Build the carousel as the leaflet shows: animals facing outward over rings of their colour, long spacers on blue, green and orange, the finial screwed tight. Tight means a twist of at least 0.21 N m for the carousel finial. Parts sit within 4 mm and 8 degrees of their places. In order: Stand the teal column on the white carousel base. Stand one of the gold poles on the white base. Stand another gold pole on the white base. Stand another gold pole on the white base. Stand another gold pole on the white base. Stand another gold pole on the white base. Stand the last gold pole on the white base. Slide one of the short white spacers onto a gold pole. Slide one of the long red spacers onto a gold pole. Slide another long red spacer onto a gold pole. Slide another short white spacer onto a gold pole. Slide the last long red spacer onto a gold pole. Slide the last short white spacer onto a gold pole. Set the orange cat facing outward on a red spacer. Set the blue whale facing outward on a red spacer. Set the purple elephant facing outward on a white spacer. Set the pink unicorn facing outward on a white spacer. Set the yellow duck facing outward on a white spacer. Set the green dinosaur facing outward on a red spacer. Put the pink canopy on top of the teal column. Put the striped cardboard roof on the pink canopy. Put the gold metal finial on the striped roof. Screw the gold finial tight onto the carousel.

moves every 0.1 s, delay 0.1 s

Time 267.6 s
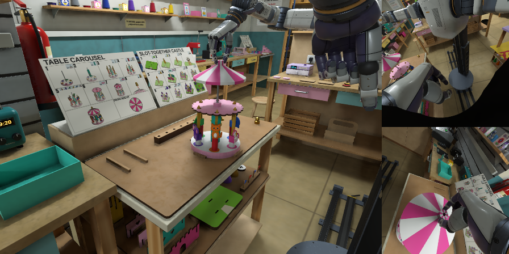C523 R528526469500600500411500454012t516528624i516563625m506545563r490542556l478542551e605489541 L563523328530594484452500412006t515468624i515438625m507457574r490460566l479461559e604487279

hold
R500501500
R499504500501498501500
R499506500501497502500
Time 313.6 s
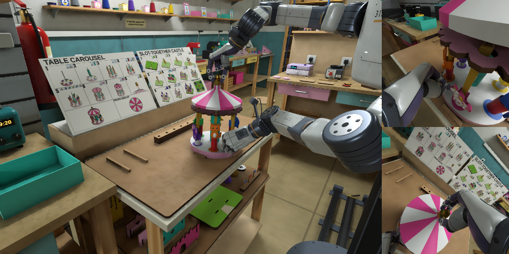C523 R527545469499600500417500555018t515529624i524562625m505562625r490543556l478541551e588484529 L536607448479581554594501535000t509449621i519455623m506455563r490457556l478458551e583551351

hold
R499501501500498499500t502519494i498489496m501492496
R499501501500495500500t500505499i499497499m500498499e503497502
R499501501500484500500t500498500i500502500m500502500e512498510
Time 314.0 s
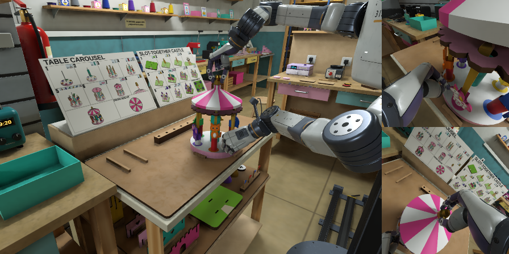C523 R528545470500600500417500556018t515529624i524562625m505562625r490543556l478541551e587484529 L536607448479581554594501535000t509449621i519455623m506455563r490457556l478458551e583551351

R499501500500471500500t500497500i500504500m499504500
R499501500500456500500t499494500i500507500m500507500r500500501l500500501
R499501500500446500500t499493500i500509500m501509500r500498504l500499504e538505527
R499500500500445501500i500506500r500499503l501497504e534499521
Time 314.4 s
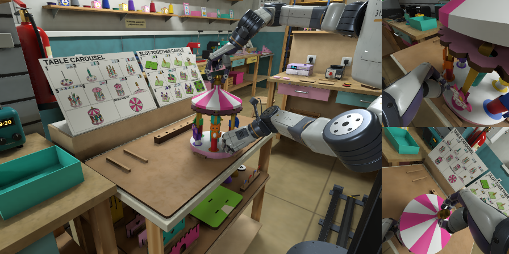C523 R527545469500600500401500516028t515524624i524568625m505567625r490543556l478541551e594485535 L536607448479581554594501535000t509449621i519455623m506455563r490457556l478458551e583551351

R499500500499449501500t500498500m501503500r500498507l501498505
R499500499499453500500r500499505l500500503
R499500499499455500500t500501500r500500504l500500503
R498500500499457501500r500500502l500500503
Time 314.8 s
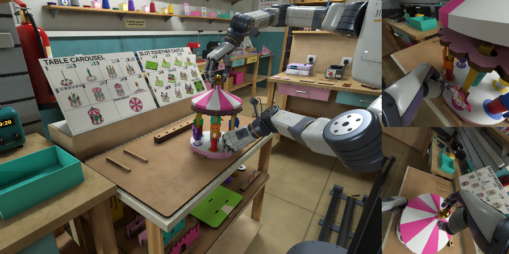C523 R528545469501600501413501451037t515521624i524572625m506572625r490540563l478540557e604485541 L536607448479581554594501535000t509449621i519455623m506454563r490457556l478458551e583551351

R498500500499457501500t500501500r500500502
R498500500500455501500e486518494
R499500499500452500500r500500502e479523490
R500501500500448500500
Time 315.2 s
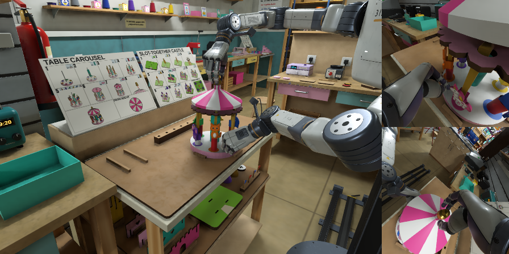C523 R527545469499600501454500411036t515522624i524572625m506572625r490541565l478539559e603488540 L536607448479581554593501535000t509449621i519456623m506454563r490457556l478458551e583551351

R500501500500442500500
R499501499500439500500
R499501499500438500500e455503463
R499501499501438500500e457495460
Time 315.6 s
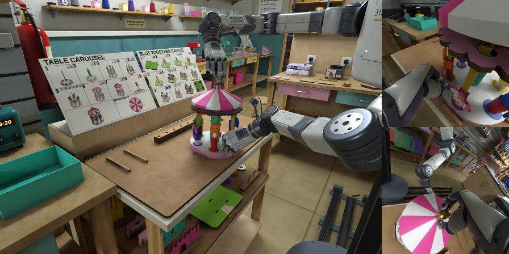C523 R528545469499600499527500404035t515522624i524572625m506572625r490541566l478539559e591495532 L536607448479581554593501535000t509449621i519456623m506454563r490457556l478458551e583551351

R499500501501437500500
R499500501502438500500e465494458
R499500501502438500500e471486460
R499500501502446500500e479474467
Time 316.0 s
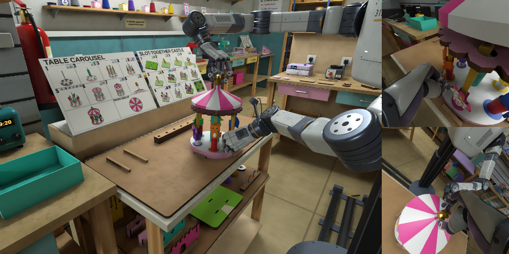C523 R528545469499600498589500454035t515522624i524572625m506572625r490541566l478539559e576494517 L536607448479581554593501535000t509449621i519456623m506454563r490457556l478458551e583551351

R499500501502455500500e486471474
R499500502502472500500
R499500501501487500500
hold
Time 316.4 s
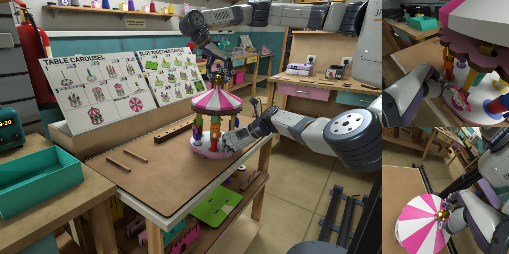C523 R528545469500600500600500504035t515522624i524572625m506572625r490541566l478539559e569485507 L536607448479581554594501535000t509449621i519456623m506454563r490457556l478458551e583551351

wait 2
Rt500503500i499497500m500497500
Rt500504500i499495500m500496500
R498501501t500504500
Rt500504500i500495500m500496500
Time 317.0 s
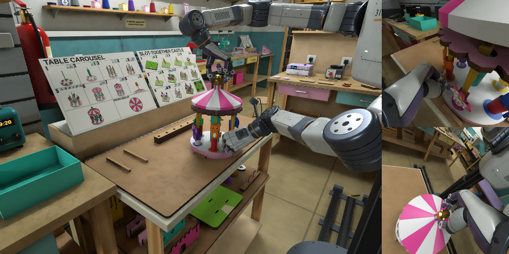C523 R528545469500600500600500505033t515523624i524571625m506570625r490541566l478539559e569485507 L536607448479581554594501535000t509449621i519456623m506454563r490457556l478458551e583551351

Rt500499500i500495500m500496500
Ri500495500
Ri500495500m500496500
Ri500495500m500496500
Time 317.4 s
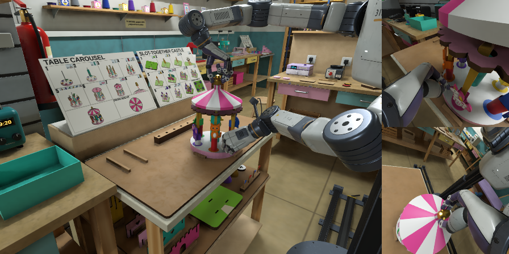C523 R528545470500600500600500505025t515524624i524563626m506564625r490541566l478539559e569485507 L536607448479581554593501535000t509449621i519456623m506454563r490457556l478458551e583551351

Ri500501500
Rm500496500
Rt501509498i499494498m500497498r500500499
Rt502520495i499488497m500493497r500500497l501500497
Rt502516496i499490497m500494497
R499500500500511500500t502516496r500500497
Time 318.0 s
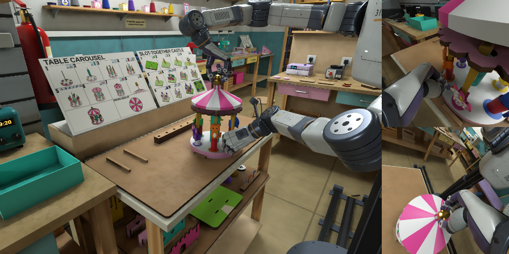C523 R528545470500600500600500505021t515526624i524561625m506561625r490541565l478539559e569485507 L536607448479581554593501535000t509449621i519456623m506454563r490457556l478458551e583551351

R499500500500525500500t502519495i498490497m500492497r500500497l501501498
R499500500500541500500t502520494i498489496m500491496l501501498e512504520
R499500500500553500500t503521494i498488496m500490496r500500497l500500498
R498500500499560500500t504523493i498487496m499489496r500500497l500500498e525501536
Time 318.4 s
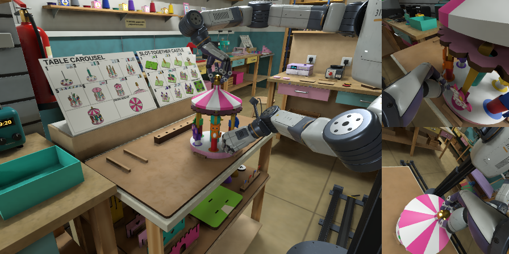C523 R528545469500600500597500477020t514527624i524561625m506561625r490541562l479540555e571486510 L536607448479581554594501535000t509449621i519456623m506454563r490457556l478458551e583551351

R498500501499562500500t505526492i497486495m499488495l500500498
R498500501499562500500t505528490i497484494m499486494r500501497l500501498e538497542
R498500501499563500500t505529489i497483493m499486493l500501498
R498500501499563500500e544494538
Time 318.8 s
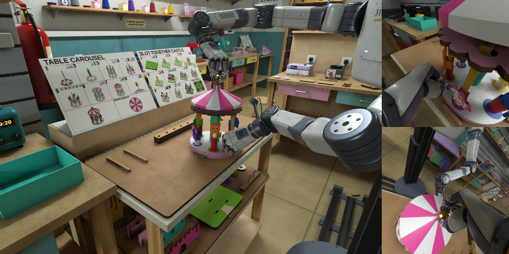C523 R528545469500600501551501414019t514528624i524561626m506561625r491541559l479540553e582487524 L536607448479581554594501535000t509448621i519456623m506454563r490457556l478458551e583551351

R499500502499563501500r499501498l500501499
R499500501499556501500e538487525
R499500501499550501500
R499500501500544500500
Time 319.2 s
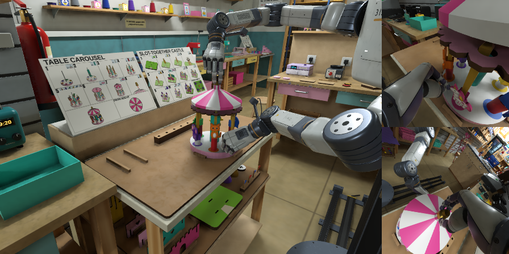C523 R527545469500600500474500404018t514528624i526561626m505561625r490542556l478542551e598484537 L536607448479581554594501535000t509448621i519456623m506454563r490457556l478458551e583551351

R499500501500542500500
R499500501500539500500t506528489i495482493r500501500
R500500501500539500500e505496502
R499500500500533500500e500505501
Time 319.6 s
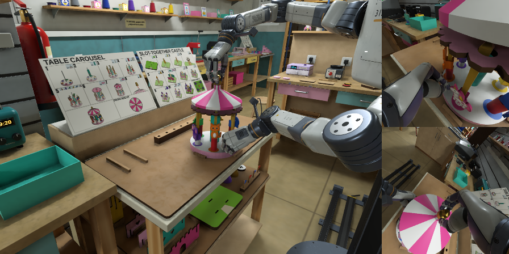C523 R527545469500600500426500432018t514528624i525561626m505561625r490542556l478542551e604479540 L536607448479581554594501535000t509448621i519456623m506454563r490457556l478458551e583551351

R499500500500525500500
R499500500500518500500t505528490m500487495e497508500
R499500500500516500500t504520494i497485495m501492497r500501499
R499500500500516500500e496508499
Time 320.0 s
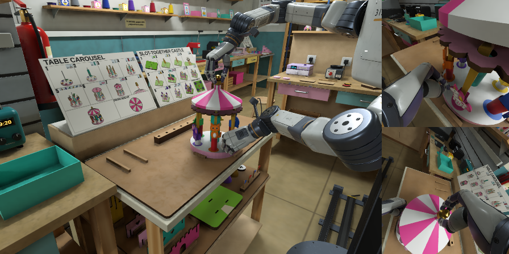C523 R527545469500600500407500463018t515528624i524561626m505560624r490543556l478542551e604481540 L536607448479581554594501535000t509448621i519456623m506454563r490457556l478458551e583551351

R499500500500515500500t503520494
R499500500500515500500t503522493e494507497
R499500500500515500500t503521493i498486495e493508497
R499500500500517500500
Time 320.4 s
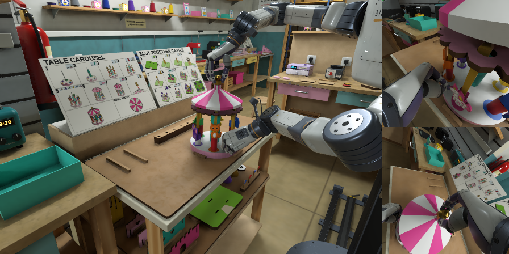C523 R527545470500600500402499480019t516527624i524561626m506560625r490543556l478542551e602484539 L536607448479581554594501535000t509448621i519456623m506454563r490457556l478458551e583551351

R499500500500518500500t503523493i498485495
R499500500500519500500t503526491i497484494m499490495
R499500500500520499500t503521494i497486495m499492497
R499501500500521499500
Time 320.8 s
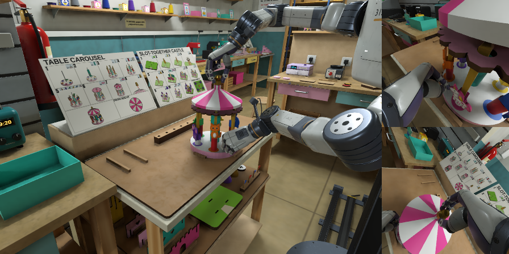C523 R527545470499600499400499503019t515527624i525561626m507560625r490543556l478542551e599485538 L536607448479581554593501535000t509448621i519456623m506454563r490457556l478458551e583551351

R499501500501521499500
R499501500501524500500t504523492i497485494m500492496
R499501500500530499500t504522493i497486494e476495480
R499500500500527500500i497486495m500493497
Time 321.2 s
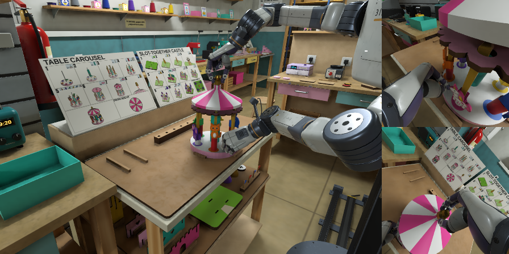C523 R527545470500600500405500530019t515527624i524561626m506560625r490543556l478542551e592485533 L536607448479581554593501535000t509448621i519456623m506454563r490457556l478458551e583551351

Rt504525492i497485494m500492496
Rt504528490i497483493m500490495
Rt505530489i497482493m499488495
R499500500500500499500t504526491i497484494m499490496
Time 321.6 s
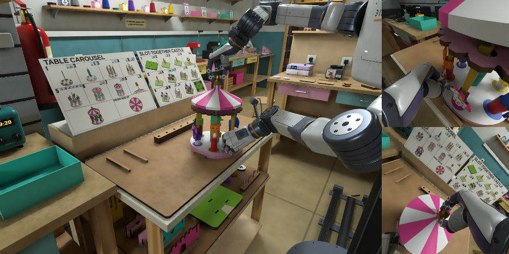C523 R527545470499600500417499555019t515527624i524561626m506560625r490543556l478542551e587484529 L536607448479581554594501535000t509448621i519456623m506454563r490457556l478458551e583551351

Rt504521493i497486495m499493497
hold
hold
hold
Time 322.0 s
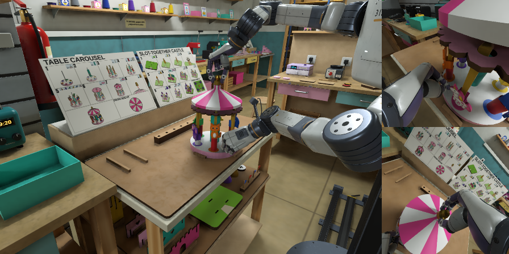C523 R527545470500600500417500555019t515527624i524561626m506560625r490543556l478542551e587484529 L536607448479581554594501535000t509448621i519456623m506454563r490457556l478458551e583551351

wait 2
R499500500500499500500t502515496i498490497m500495498
R499500500500496500500t501504499i499497499m500499499
R499500500500485500500t500499500i500501500m500501500
R499500500500471500500t500497500i500503500m500503500
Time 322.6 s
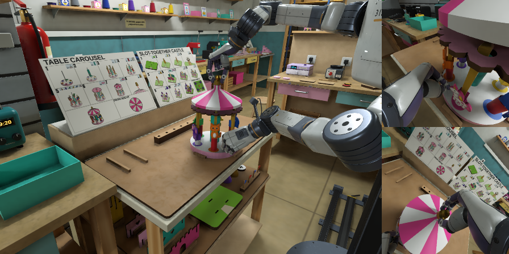C523 R527545470500600500416500554020t515526624i524561626m505560625r490543556l478542551e587484529 L536607448479581554593501535000t509448621i519456623m506454563r490457556l478458551e583551351

R499500500500456500500t500495500i500506500m500507500r500500501
R500500500500447500500t499492500i500511499m500512500r500499502l500498504e538504527
R500500500499446500500t500496500i500509499m501511500r500498506l500499503e534498521
R499501500499450500500t499500500i500505499m501505500r500499503l501498506
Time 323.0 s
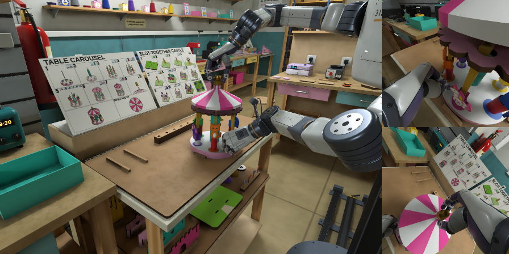C523 R527545469500600501400500506031t515521624i524568626m505567625r490543557l478541552e598485537 L536607448479581554594501535000t509448621i519456623m506454563r490457556l478458551e583551351

R499501500499453500500t500502500i500500501r500498506l501499504
R499501500499455500500t500502500i500499500r500499505l501499504
R498500500499457501500i500499500l500500502
R498500500499457501500l500500502e494501497
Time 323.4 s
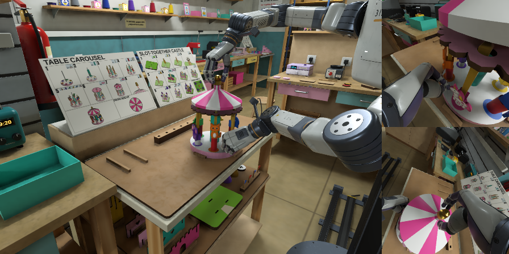C523 R527545469500600501416501445037t515521624i524572626m506572625r490541563l479539558e605485541 L536607448479581554594501535000t509448621i519456623m506454563r490457556l478458551e583551351

R499501500500456500500r500500501
R499500500500456500500
R499501500500451500500
R499501500500445500500e465506477
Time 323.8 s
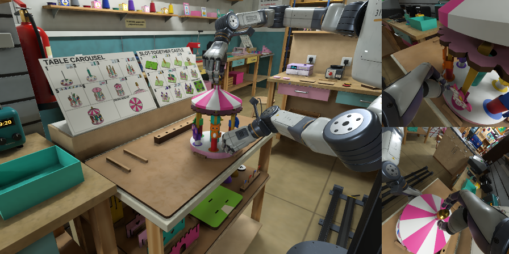C523 R527544469500600500452500412036t515521624i524572625m506572625r490541565l479539559e601487539 L536607448479581554593501535000t509448621i519456623m506454563r490457556l478458551e583551351

R500501500500440500500
R500501499500439500500
R500501499500438500500e458503461
R499501500501438500500
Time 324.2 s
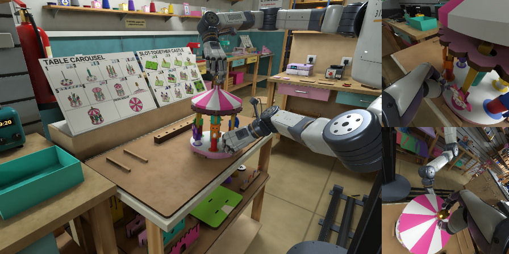C523 R528544469499600499533500406036t515521624i524572625m506572625r490541566l479539560e587490529 L536607448479581554593501535000t509448621i519456623m506454563r490457556l478458551e583551351

R499501501502437500500e463495456
R499502501502438500500
R499501501502443500500e476488464
R499501501502453500500e484486473
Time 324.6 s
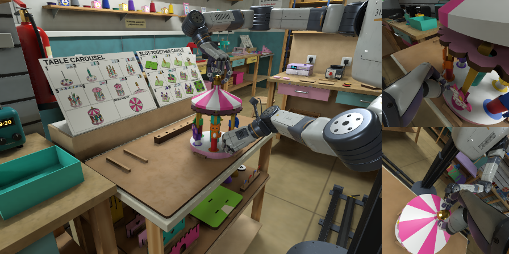C523 R528545469499600499587500450036t515521624i524572625m506572625r490541566l479539560e573489514 L536607448479581554593501536000t509448621i519456623m506454563r490457556l478458551e583551351

R499500502502468500500
R499500502501484500500
hold
hold
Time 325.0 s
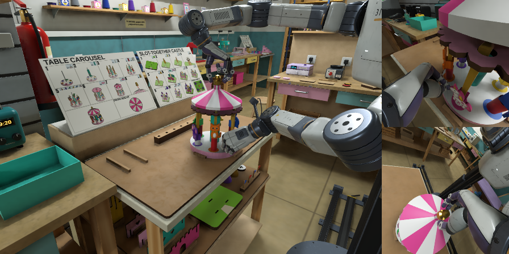C523 R528544469500600499600500505036t515521624i524572625m506572625r490541566l479539560e569486507 L536607448479581554593501535000t509448621i519456623m506454563r490457556l478458551e583551351

hold
Rt500501500i500499500
R499501500t500504500i500496500m500496500
hold
Rt500504500i500496500m500496500
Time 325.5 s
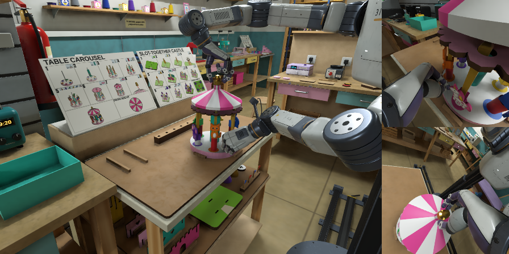C523 R528544469500600500600500505032t515523624i524570625m506570625r490541566l479539560e569485507 L536607448479581554593501535000t509448621i519456623m506454563r490457556l478458551e583551351

R500501500t500504500i500496500m500496500
Rt500504500i500496500m500496500
Rt500499500i500496500m500496500
Ri500496500m500496500
Ri500496500m500496500
Ri500495500m500495500
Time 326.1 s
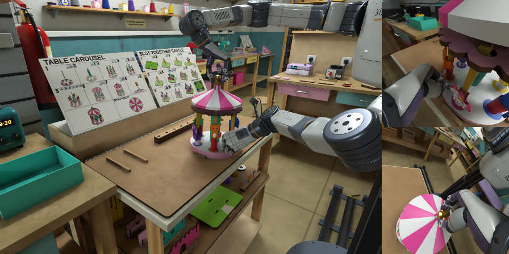C523 R528545469500600500600500505024t515524624i524563625m506563625r490541566l479539560e569486507 L536607448479581554593501535000t509448621i519456623m506454563r490457556l478458551e583551351

Ri500497500m500501500
R498501500500508500500t501513497i499495498m500496498r500500499l500500499
R498501500500522500500t502525492i498491496m499491495r500500497l501500497
R498501500500538500500t502528491i498489496m499488495e509502516
R499501500499551500500t502521494i498491497m499490496r500500497
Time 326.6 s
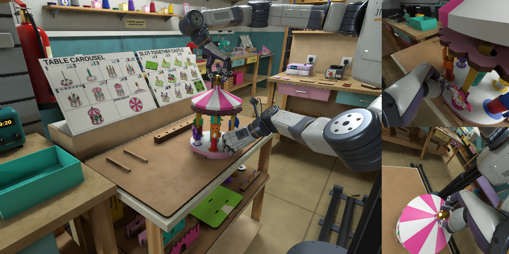C523 R528545469499600500600501494020t515527624i524561625m506562625r490541565l479539559e570486508 L536607448479581554593501535000t509448621i519456623m506454563r490457556l478458551e583551351

R499501500499558500500i498490497m500489496r500500497l501500497e523501534
R499501500499562500500t503523493i498488496m500488495
R498501500499562499500t503526491i498487495m500486494r500500497e536499541
R498501501499563500500t504529489i498486494m499485493r500500497l500500498
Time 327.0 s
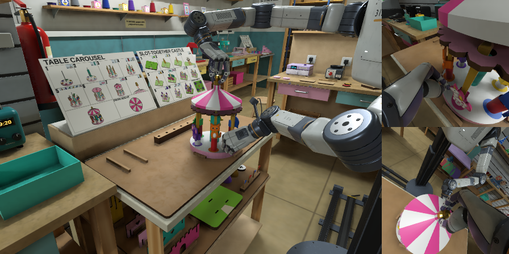C523 R528545469499600500571501429019t515528624i523561625m506562625r490540561l479539555e578487520 L536607448479581554593501535000t509448621i519456623m506454563r490457556l478458551e583551351

R498501501499562500500l500500498
R498501501500562500500r500501498e544493534
R498500501500558500500r499501498l500501499
R498501501500551501500e531483518
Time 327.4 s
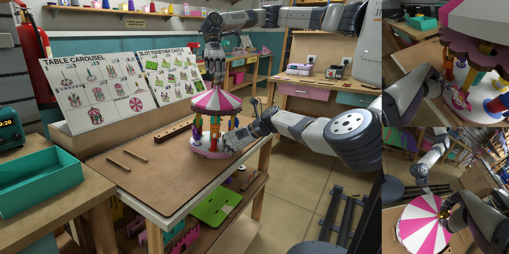C523 R527545469500600500496500400018t515528624i524560625m506562625r491540558l479539553e593486534 L536607448479581554594501535000t509448621i519456623m506454563r490457556l478458551e583551351

R499501502500545501500
R499501502500542501500r500501499l500501499
R499501502500540500500
R499501501500539500500e505496502
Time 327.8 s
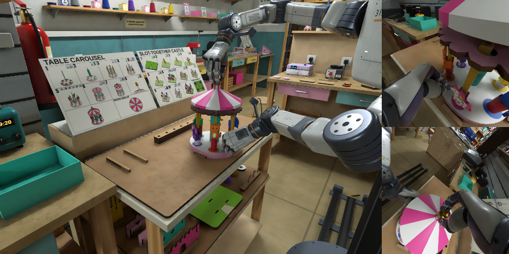C523 R527545469500600500437500422018t516529624i524561625m506562625r490541557l479540552e603480539 L536607448479581554594501535000t509448621i519456623m506454563r490457556l478458551e583551351

R499501501500534500500e502504502
R499501501500526500500i497485495r500501499l500501500e499509501
R499501502500519500500t502525492i498487496m499486494
R499501501500516500500t502519494i498490496m499489495l500501499e497508500
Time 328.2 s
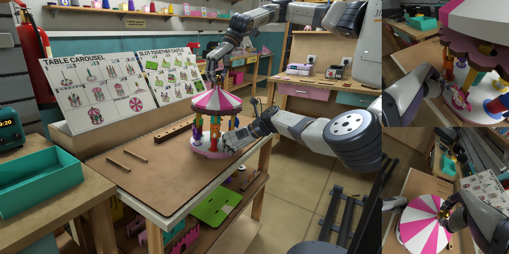C523 R527545469500600500410500457018t516528624i524561625m506562625r490542556l478541551e604481540 L536607448479581554594501535000t509448621i519456623m506454563r490457556l478458551e583551351

R499501501500516500500i498490496
R499501501500516500500e494510498
R498501501500515500500
R498501501500515500500e493509497
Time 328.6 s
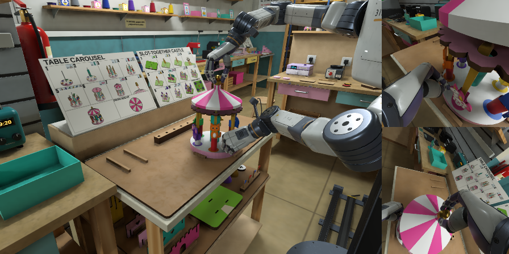C523 R527545469499600500403499477019t516528624i524561625m506562625r490543555l478542550e603483540 L536607448479581554594501535000t509448621i519456623m506454563r490457556l478458551e583551351

R499501501500516500500t501520494
R499501501500518499500m500489496
R499501501500519499500
R499501501500520500500
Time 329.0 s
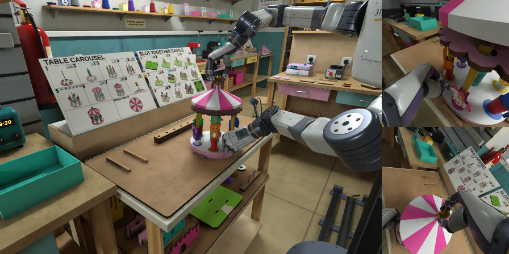C523 R527545469499600499400499498019t516528624i524561625m506562625r490543555l478542550e600485538 L536607448479581554594501535000t509448621i519456623m506454563r490457556l478458551e583551351

R499501501500521500500
R499501501500521500500
R499501501500523499500
R499501501500529499500
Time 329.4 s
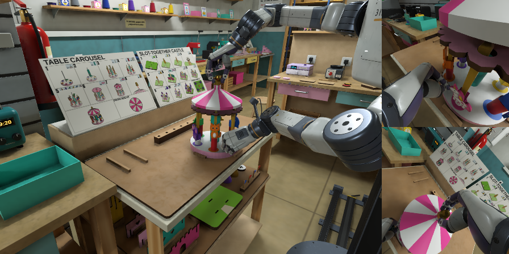C523 R527545469499600499403499522019t516527624i524560625m506562625r490543555l478542550e594485535 L536607448479581554594501535000t509448621i519456623m506454563r490457556l478458551e583551351

R499501501501528499500
R499501500501517500500
hold
R499501501500501500500
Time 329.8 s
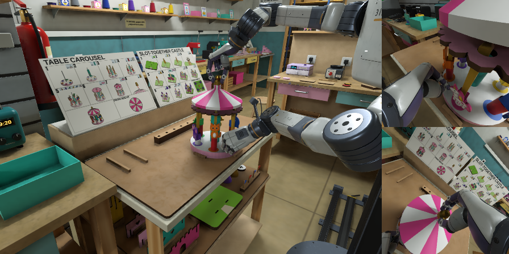C523 R527545470500600500416500554019t516527624i524560625m506562625r490543555l478542550e587485529 L536607448479581554594501535000t509448621i519456623m506454563r490457556l478458551e583551351

hold
hold
R499501500500499500500t501518495i499492498m499491496
R499501501500495500500t500507498i499497499m500496498e504497503
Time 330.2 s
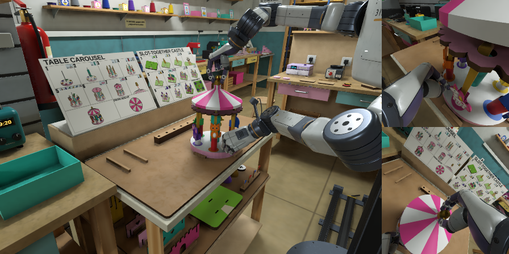C523 R527545470499600500417500556019t515527624i524560625m506562625r490543555l478542550e587485529 L536607448479581554594501535000t509448621i519456623m506454563r490457556l478458551e583551351

R499501501500484500500t500499500i500501500m500501500e513498511
R499501500500471500500t500497500i500503500m500503500
R499501500500456500500t500496500i500505500m500505500
R499501500500446500500t499493500i500510500m500510500r500499502l500499501e538505527
